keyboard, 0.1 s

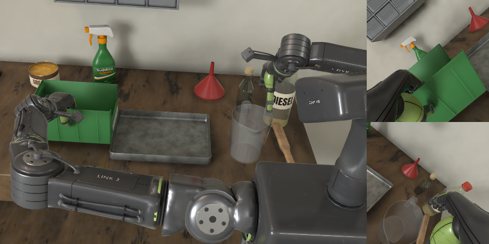R 268 646 981, 0 100 0, 2 0 100, 96, tips 15 -12 123, 21 106 124, 4 106 125, -13 107 122, -28 104 102. L -282 774 994, 5 94 33, -15 34 -93, 0, tips 16 -39 123, 23 -52 125, 3 -51 124, -13 -50 122, -27 -51 109. Camera 876, 4 61 79, 100 -6 0

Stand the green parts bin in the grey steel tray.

L> d14 r12 s1
